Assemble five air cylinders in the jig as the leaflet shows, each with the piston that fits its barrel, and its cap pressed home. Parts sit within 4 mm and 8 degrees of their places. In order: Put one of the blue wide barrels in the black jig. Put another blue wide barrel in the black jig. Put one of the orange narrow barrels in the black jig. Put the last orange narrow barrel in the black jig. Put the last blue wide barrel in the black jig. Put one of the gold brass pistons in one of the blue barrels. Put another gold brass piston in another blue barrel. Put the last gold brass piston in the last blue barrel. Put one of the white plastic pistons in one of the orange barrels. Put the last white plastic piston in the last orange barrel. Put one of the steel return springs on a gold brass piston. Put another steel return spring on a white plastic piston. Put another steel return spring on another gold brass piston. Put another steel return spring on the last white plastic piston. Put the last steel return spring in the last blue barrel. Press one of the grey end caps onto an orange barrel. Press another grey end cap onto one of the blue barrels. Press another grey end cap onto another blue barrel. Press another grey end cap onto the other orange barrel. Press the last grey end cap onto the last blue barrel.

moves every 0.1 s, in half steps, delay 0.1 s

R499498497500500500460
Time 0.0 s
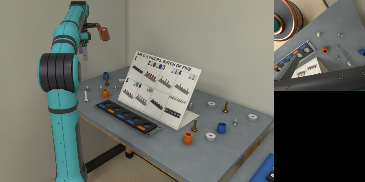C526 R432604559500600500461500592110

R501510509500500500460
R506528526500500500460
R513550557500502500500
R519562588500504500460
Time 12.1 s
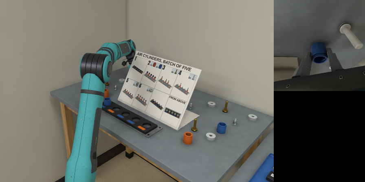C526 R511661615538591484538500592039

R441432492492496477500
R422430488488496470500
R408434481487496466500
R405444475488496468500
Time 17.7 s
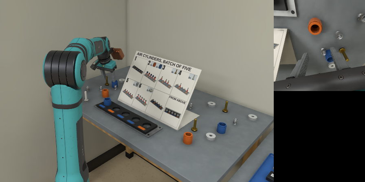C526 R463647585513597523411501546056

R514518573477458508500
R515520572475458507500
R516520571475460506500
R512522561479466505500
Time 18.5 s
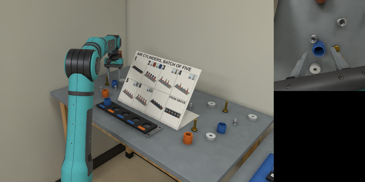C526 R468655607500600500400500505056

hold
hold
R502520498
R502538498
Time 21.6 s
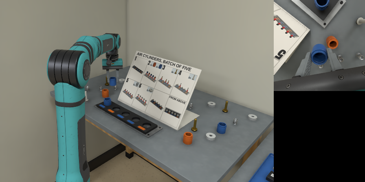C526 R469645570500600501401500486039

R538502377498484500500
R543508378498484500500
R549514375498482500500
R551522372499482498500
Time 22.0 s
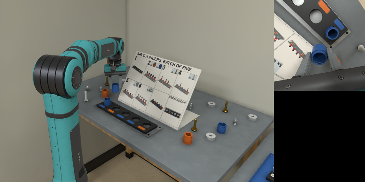C526 R475645549499600501403499477039

R552528373501482498500
R550534381501484498500
R545536393500486500500
R535536419498488499500
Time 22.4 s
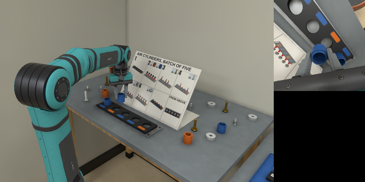C526 R484650528500600501406500467039

R524530443
R512520470
hold
hold
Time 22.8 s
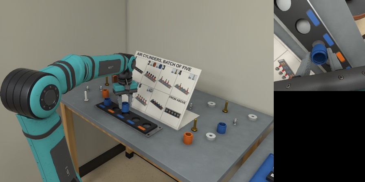C526 R489656517500600500408500462039

hold
R500512500
R500526500
R501536498
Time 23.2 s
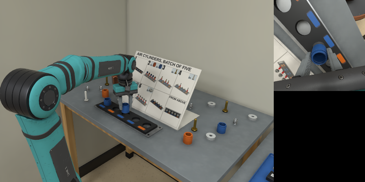C526 R489657516500600500408500462039

R501534498
R499522497
hold
hold
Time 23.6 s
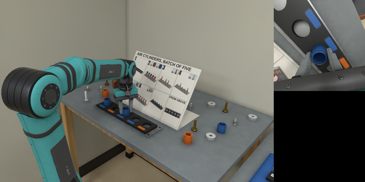C526 R489662516500600500408500462039

R499502497500498500517
hold
hold
hold
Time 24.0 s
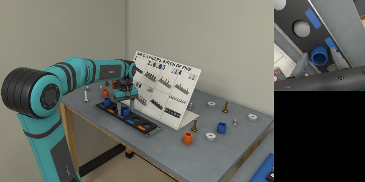C526 R489663516500600500408500461056

R498496499
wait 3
R499472497
R496448500
R490432513
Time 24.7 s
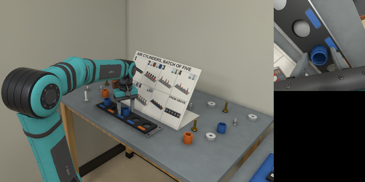C526 R489662516500600500408500461056

R480438533
R464454565
R448468593
R433482611
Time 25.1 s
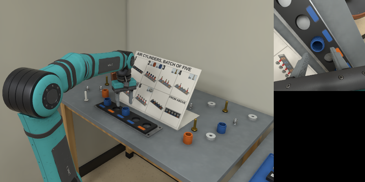C526 R487652521500600500408500461056

R428490617
R427496617
R428500617
R431502616
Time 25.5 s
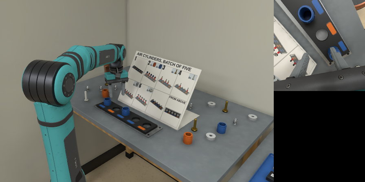C526 R476650540500600499408500461056

R433502617
R435508616
R437516612
R448526591
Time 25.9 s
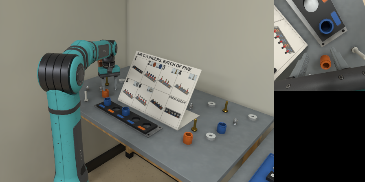C526 R464650560500600499408500461056

R464528563
R482520532
R493508512
hold
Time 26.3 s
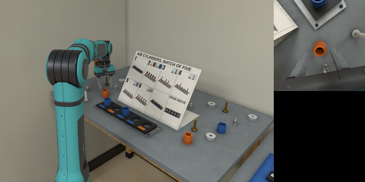C526 R457655573500600499408500461056

hold
hold
R499520497
R498540495
R498550495
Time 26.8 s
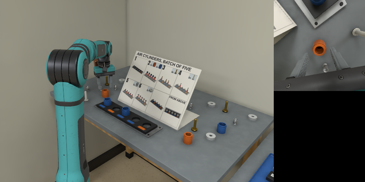C526 R457656574500600500408500461056

R500544496
R499526497
hold
R499502497
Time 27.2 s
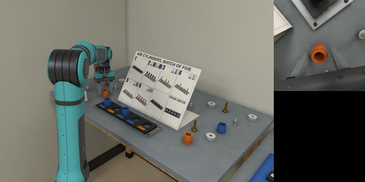C526 R457664573500600500408500461056

hold
R499498497500500500475
hold
hold
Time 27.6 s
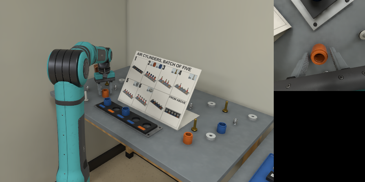C526 R457664573500600500408500461044

hold
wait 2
R500478496
R503458488
R513438469
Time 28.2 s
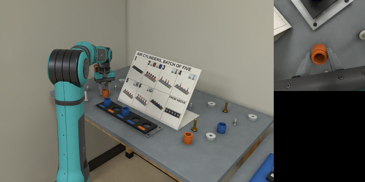C526 R457663573500600500408500461039

R526432444
R538426421
R544428406
R545440400
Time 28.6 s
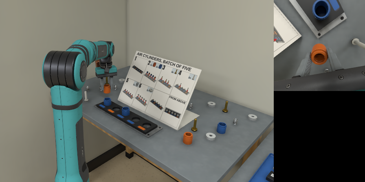C526 R462652564500600500408500461039

R547462394
R552486387
R557504381
R550522387
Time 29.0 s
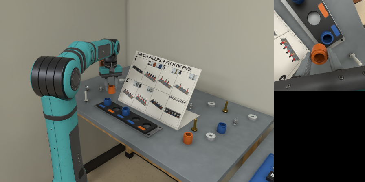C526 R470647547499600500408500461039

R540536402
R524544428
R512544451
R503530473
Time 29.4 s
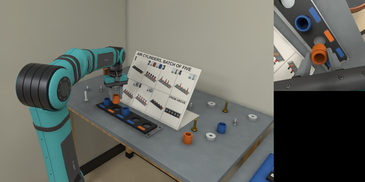C526 R477653531500600500408500461039

hold
hold
hold
hold
R499512497
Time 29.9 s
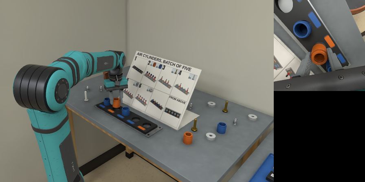C526 R477656529500600500408500461039

R499526497
R499536497
R497534497
R497522497
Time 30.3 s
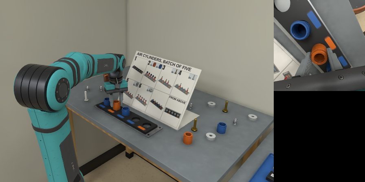C526 R477660529500600500408500461039

hold
R500510496
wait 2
R500496496
R500482496
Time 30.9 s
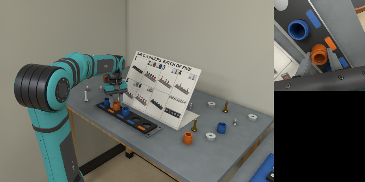C526 R477661529500600500408500461039

R498470495
R498462495
R497470497
hold
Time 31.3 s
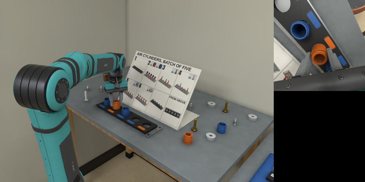C526 R477658528500600500408500461039

hold
hold
R500510500
R500524500
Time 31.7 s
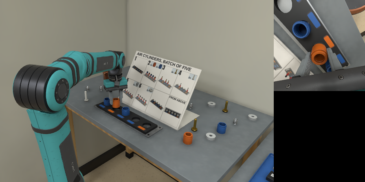C526 R476656529500600500408500461039

R500534500
R499534497
R499522497
hold
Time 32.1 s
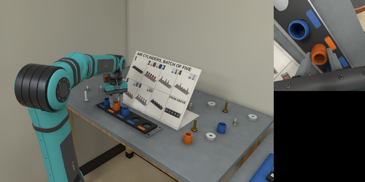C526 R476661529500600500408500461039

hold
R499494497
R498480499
R498470499
R498464499
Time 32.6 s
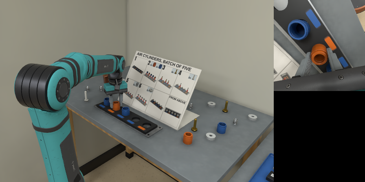C526 R476661529500600500408500461039

R498474499
hold
hold
hold
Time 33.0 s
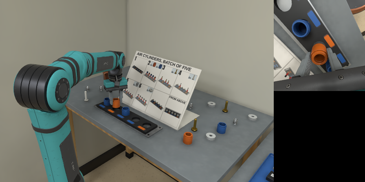C526 R476656529500600500408500461039

R500496496507502503500
R500496496514502504500
hold
R499496497508500501500
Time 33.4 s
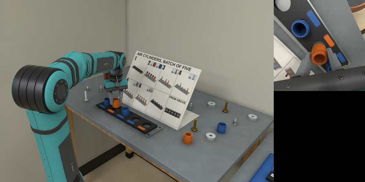C526 R476656529498600504408500462039

hold
hold
R499498497
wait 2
R499498497
R499500497
hold
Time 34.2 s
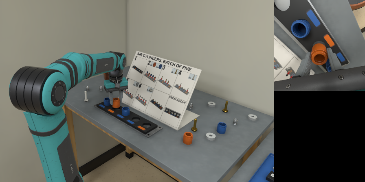C526 R476656529498600506408500462039

hold
hold
R499510497
R497524497
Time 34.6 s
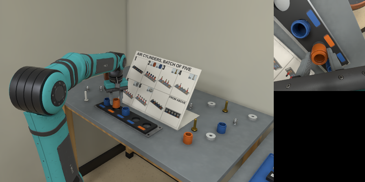C526 R476656529498600506408500462039

R497534497
R497532497
R498520499
hold
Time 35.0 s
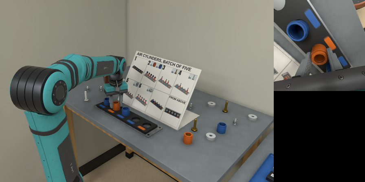C526 R476661529498600506408500462039

hold
R498498499
R498484499
R499472497
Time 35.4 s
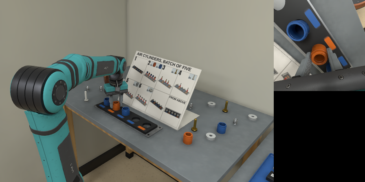C526 R476661529498600506408500462039

R497464497
R500472496
R499484497
hold
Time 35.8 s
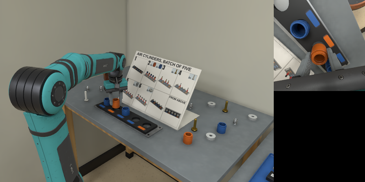C526 R476656529498600506408500462039

hold
hold
R498512499
R500526500
R501536498
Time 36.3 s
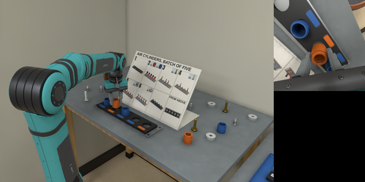C526 R476657529498600506408500462039

R501534498
hold
R499510497
hold
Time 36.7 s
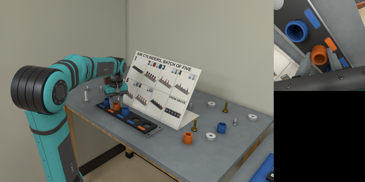C526 R476663529498600506408500462039

hold
R499500497500500500517
hold
hold
hold
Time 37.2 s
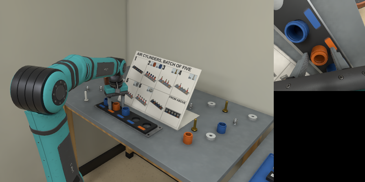C526 R476663529498600506408500462056

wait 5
R500496500
hold
hold
hold
hold
R499474497
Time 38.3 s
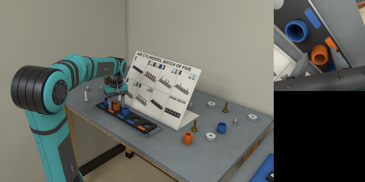C526 R477663529498600506408500462056

R500452496
R509438489500498500500
R524444479500496500500
R550454458498492499500
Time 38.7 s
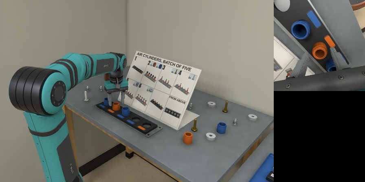C526 R477656528498600506408500461056

R576462437498490499500
R598474420498488499500
R610484412498488499500
R615496411496486498500
